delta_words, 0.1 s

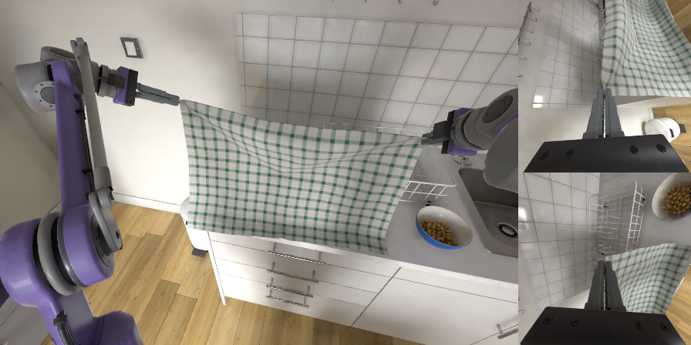R 388 342 470, 13 66 74, -14 75 -65, 2. L -230 323 621, 75 50 42, -14 75 -65, 2. Camera 707, 0 69 72, 100 0 0

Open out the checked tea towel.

R right 2 down 8 away 13 tipnear 1 close 2 L right 3 down 7 away 13 tipnear 1 close 2
